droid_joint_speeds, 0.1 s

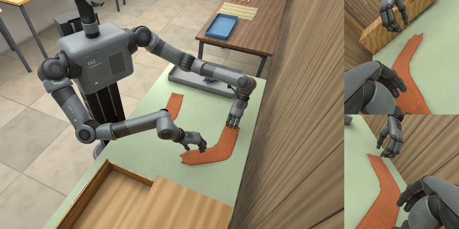R joints 40 8 -43 86 34 -59 -3, 596 133 100, 12 11 -99, 52 84 15, 38, tips 17 20 124, 26 74 125, 6 75 124, -15 74 121. L joints 30 45 -1 65 80 -88 -72, 595 418 67, 1 -5 -100, -40 92 -5, 38, tips 17 -19 123, 26 -74 125, 6 -73 124, -15 -74 121. Torso joints 673. Base. Camera 971 -325 988, -51 43 -75, 65 76 0

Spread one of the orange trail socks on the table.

[0.09, -0.11, 0.03, -0.14, 0.14, -0.29, -0.07, 0.61, 0.000, 0.000, 0.000, 0.000, 0.000, 0.000, 0.000, 0.000, 0.000, 0.000, 0.000, 0.000, 0.01, 0.01, 0.00, 0.01, 0.00, -0.01, 0.02, 0.60, 0.000, 0.000, 0.000, 0.000, 0.000, 0.000, 0.000, 0.000, 0.000, 0.000, 0.000, 0.000, -0.010, 0.000, 0.000, 0.00]
